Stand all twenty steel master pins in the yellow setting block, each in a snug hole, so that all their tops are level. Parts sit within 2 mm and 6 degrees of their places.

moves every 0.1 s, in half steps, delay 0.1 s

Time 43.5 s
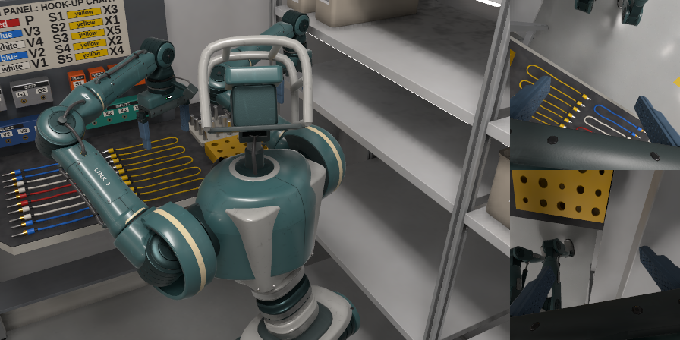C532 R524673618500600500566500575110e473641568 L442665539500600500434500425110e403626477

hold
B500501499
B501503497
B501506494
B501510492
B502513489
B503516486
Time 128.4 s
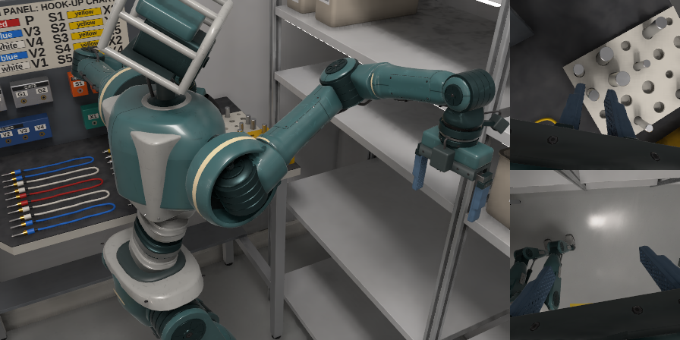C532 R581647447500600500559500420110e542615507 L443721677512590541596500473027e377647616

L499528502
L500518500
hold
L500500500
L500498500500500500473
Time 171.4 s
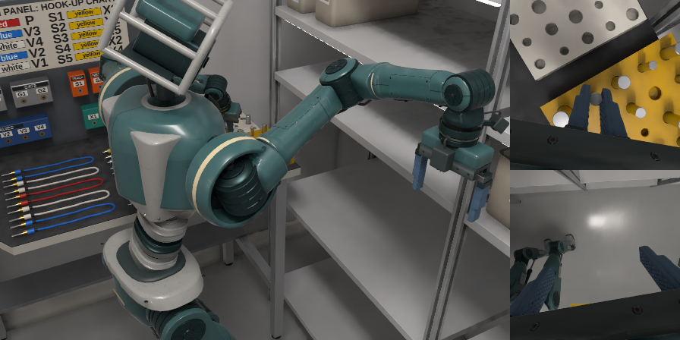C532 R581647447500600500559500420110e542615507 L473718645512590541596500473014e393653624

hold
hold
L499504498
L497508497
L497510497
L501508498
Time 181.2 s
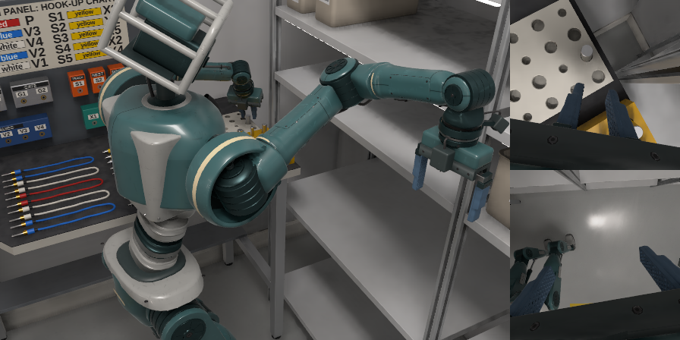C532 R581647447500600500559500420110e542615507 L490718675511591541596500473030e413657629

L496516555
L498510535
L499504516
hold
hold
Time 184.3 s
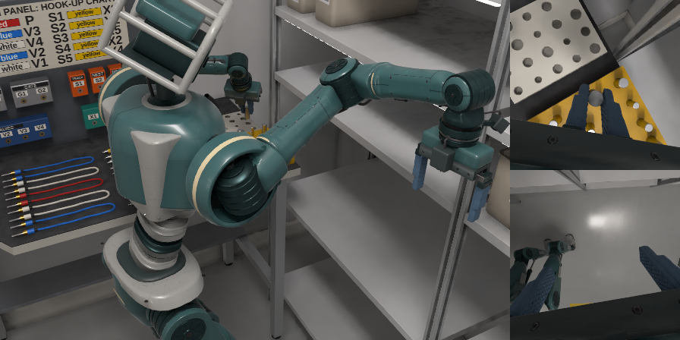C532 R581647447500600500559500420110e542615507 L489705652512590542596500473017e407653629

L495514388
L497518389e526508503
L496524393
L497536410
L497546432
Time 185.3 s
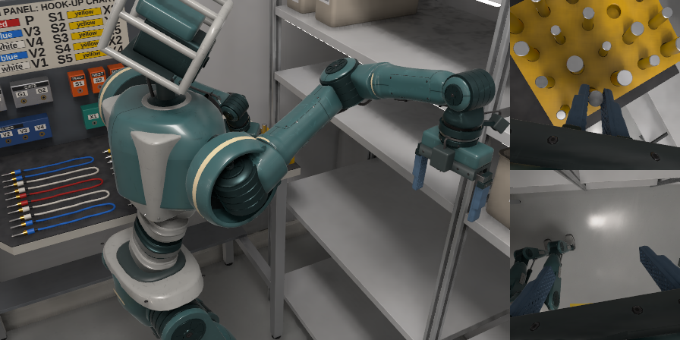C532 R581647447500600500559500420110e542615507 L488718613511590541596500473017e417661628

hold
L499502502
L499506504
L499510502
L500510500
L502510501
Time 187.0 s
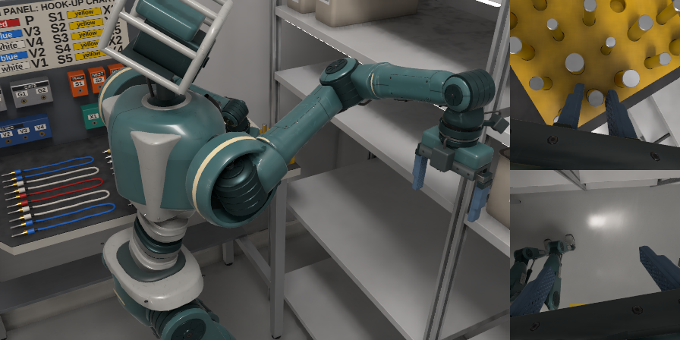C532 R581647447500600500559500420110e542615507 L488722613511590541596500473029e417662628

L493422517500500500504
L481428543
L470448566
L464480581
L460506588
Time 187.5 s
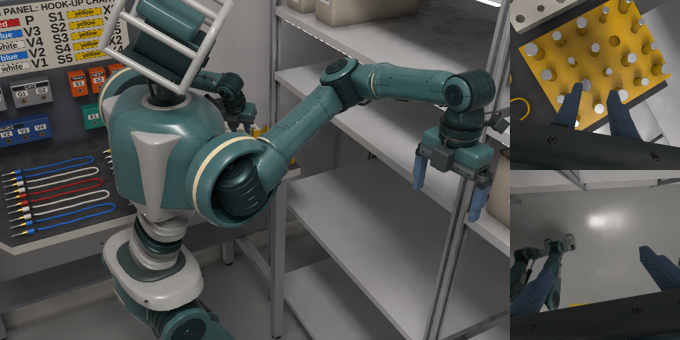C532 R581647447500600500559500420110e542615507 L484705622511590541596500473033e408654629

L457518590
L455522589
L455524589
L456524587
L456522587
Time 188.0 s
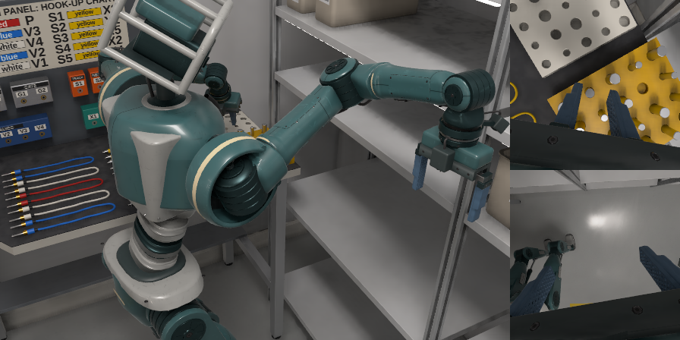C532 R581647447500600500559500420110e542615507 L472709646511591541596500473033e391650624

L455524589
L455526591
L453526590
L455524589
L460522586
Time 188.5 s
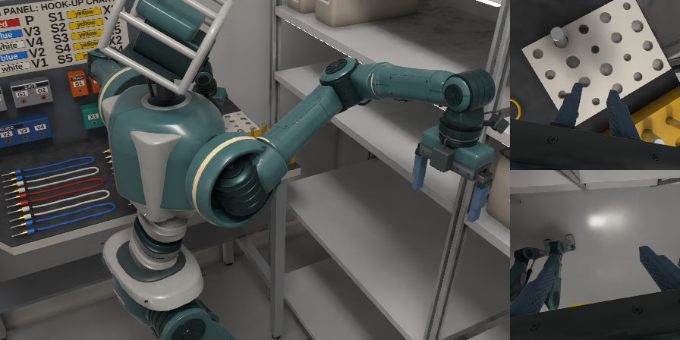C532 R581647447500600500559500420110e542615507 L459716671511591541596500473033e385649621

L467522578
L472518567
L480512548
L487506532
L492502514
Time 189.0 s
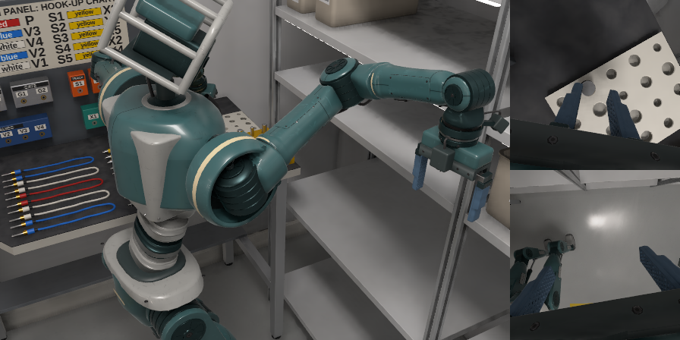C532 R581647447500600500559500420110e542615507 L450721690511591541596500473033e388651622

L497500503
L500500500
hold
L500502500
L500518500e505496504
L501532498
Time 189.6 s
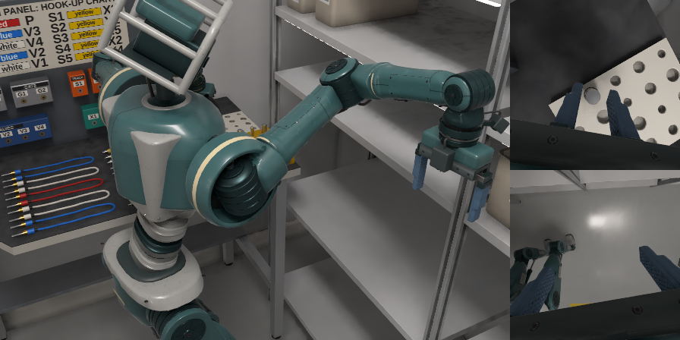C532 R581647447500600500559500420110e542615507 L449722692511590541596500473033e388651622

L501534498
L501530498
L500516500
hold
L500500500
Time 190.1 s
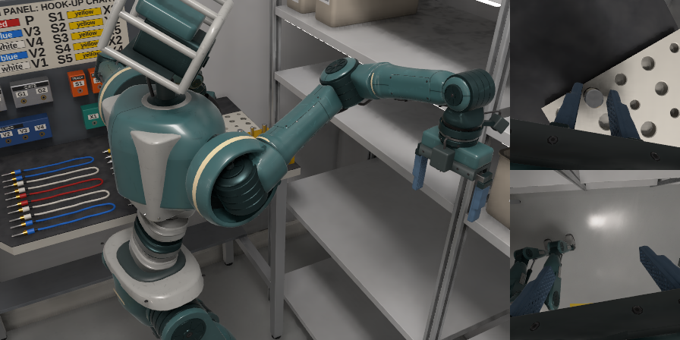C532 R581647447500600500559500420110e542615507 L449729692511590541596500473033e390652623

L500500500500502500467
hold
hold
hold
hold
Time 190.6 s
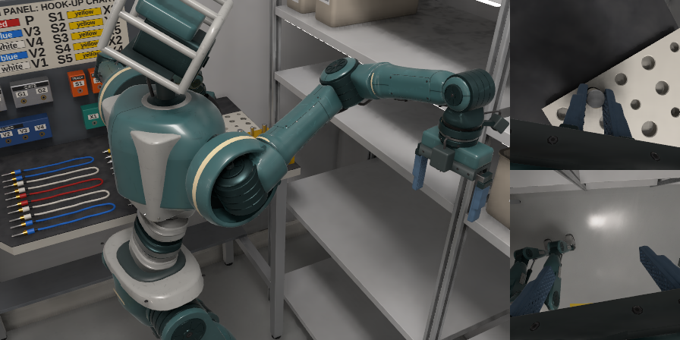C532 R581647447500600500559500420110e542615507 L449729692512590541596500472020e390652623

hold
L500484500
L500464500
L500436500
L504416495
L516410482
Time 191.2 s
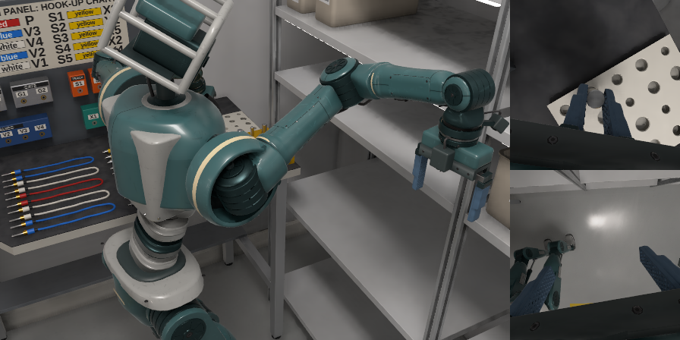C532 R581647447500600500559500420110e542615507 L449722692512590541596500473020e388650623

L531420465
L553446447
L569472435
L574492430
L573504428
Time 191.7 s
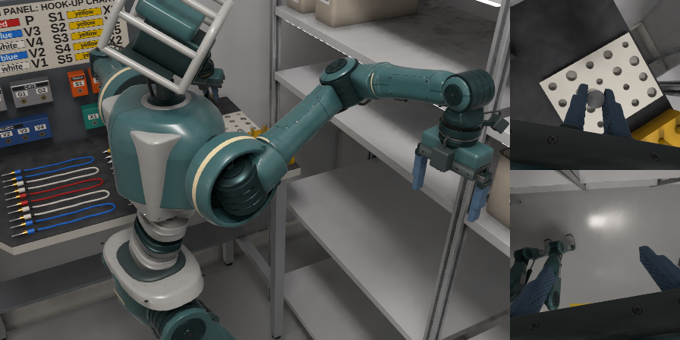C532 R581647447500600500559500420110e542615507 L460704681512590541596500473020e388648623

L574510426
L575510428e551510517
L576510426e558508517
L574510426e560510515
L571516427e565516513
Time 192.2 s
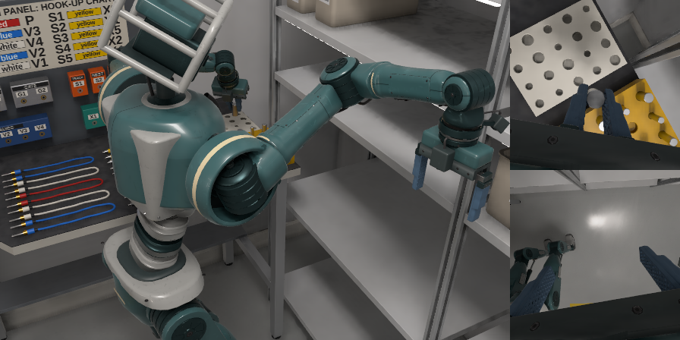C532 R581647447500600500559500420110e543614507 L481706661512590541596500473020e400651627

L568522432e568518509
L554536445e557522504
L536546461e539520501
L521542479
L510530493
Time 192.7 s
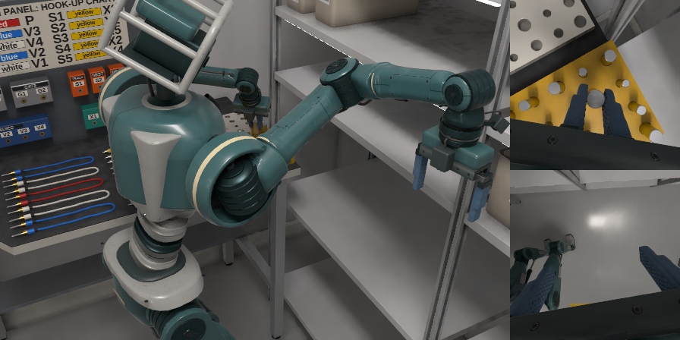C532 R581647447500600500559500420110e542615507 L497714645511590541596500473020e416656629

L503516497
hold
hold
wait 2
L499502502
L501506502
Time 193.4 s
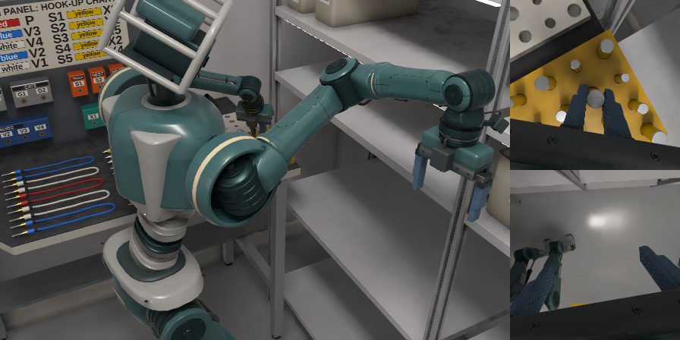C532 R581647447500600500559500420110e542615507 L498718644512591541596500472020e418658629

L502508501
L500508500
L500510500
L500510500
L500512500
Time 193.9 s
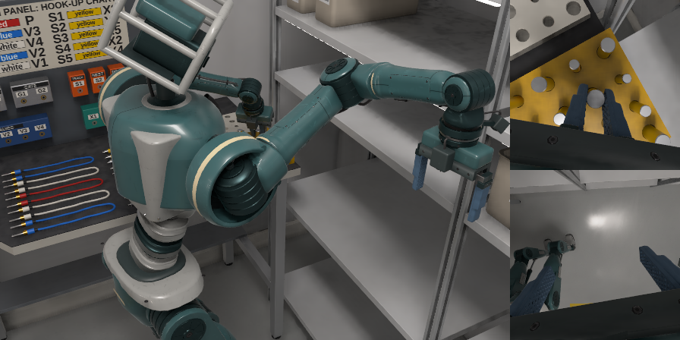C532 R581647447500600500559500420110e542615507 L498721644511591541596500472020e418659629

L500512500500500500514
L500508500500500500513
hold
L498500499
hold
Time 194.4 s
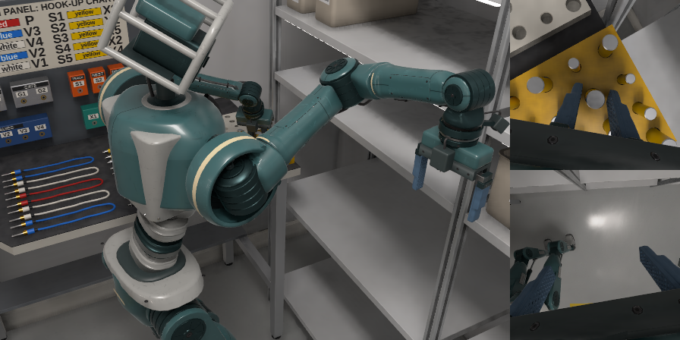C532 R581647447500600500559500420110e542615507 L498723644512590541596500472033e418659629

hold
hold
L500488500502496499500
L500470500506494500500
L500442500511492499500
L499422496513490498540
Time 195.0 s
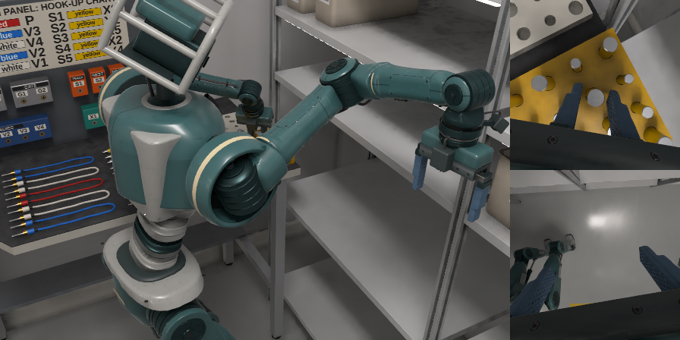C532 R581647447500600500559500420110e542615507 L498720644511590543597501475033e418659629

L489420474515488498540
L479428452515488498540
L472442438515488498540
L469454428515488500540
L469460420515488498540e531490501
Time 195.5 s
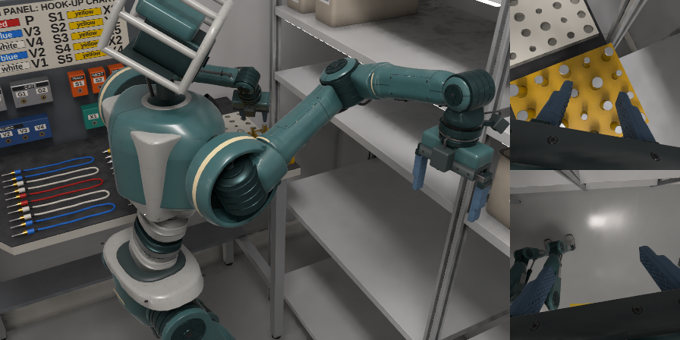C532 R581647447500600500559500420110e542615507 L494700635508582556599501485062e419654630

L470464418515488498539e543474502
L475468428515488498500e554452501
Re502502499 L481472443515490498500e560428494
L486478461513492500500e550426492
L488488476508492500500e536446492
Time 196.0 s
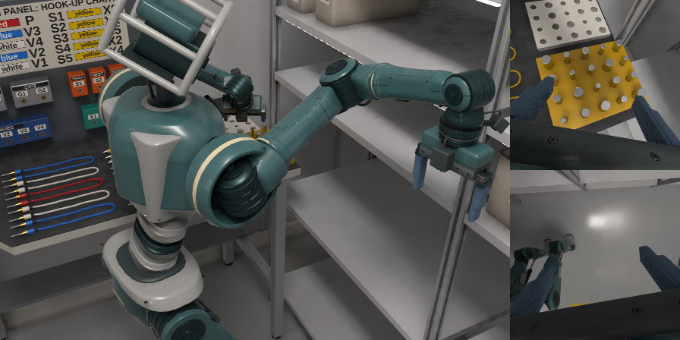C532 R581647447500600500559500420110e543615507 L487690615504573568600500495107e431644629

L493496488e518474495
hold
L500500500
hold
hold
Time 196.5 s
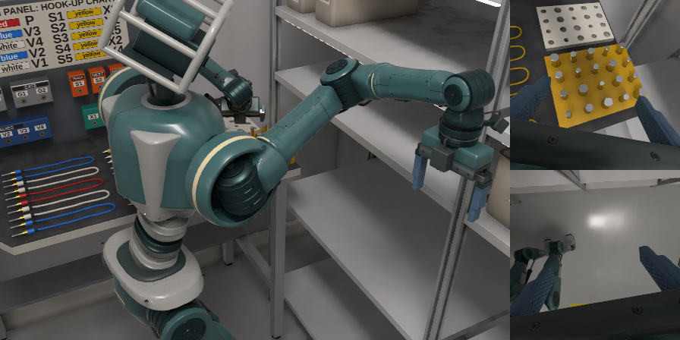C532 R581647447500600500559500420110e543615507 L486689612501570571600500499110e436637628

hold
hold
hold
hold
hold
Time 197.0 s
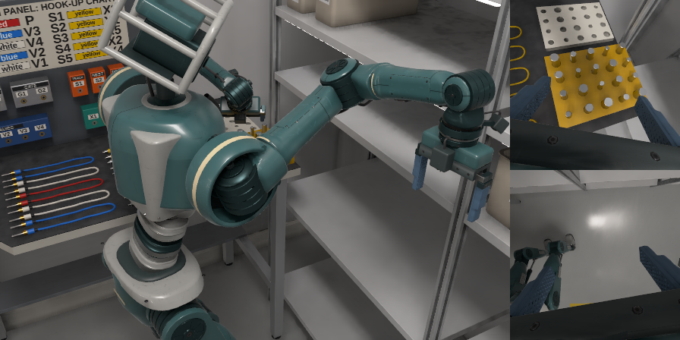C532 R581647447500600500559500420110e543615507 L486689612501571571600500499110e436637628

done
